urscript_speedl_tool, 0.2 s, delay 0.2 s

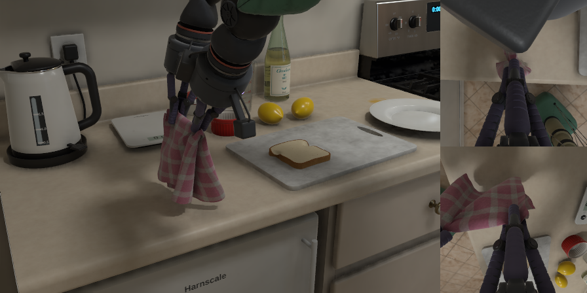R -84 285 807, -24 97 4, -82 -23 53, 6. L -41 267 727, -32 81 49, 59 -24 77, 4. Camera 443, -1 39 92, 100 2 0

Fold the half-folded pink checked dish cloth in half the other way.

speedl(in_tool([-0.119, -0.038, 0.045, -0.09, 0.20, 0.03]), a=5) # right
rq_move(248) # right
speedl(in_tool([-0.061, 0.099, 0.063, 0.19, 0.14, 0.18]), a=5) # left
rq_move(255) # left
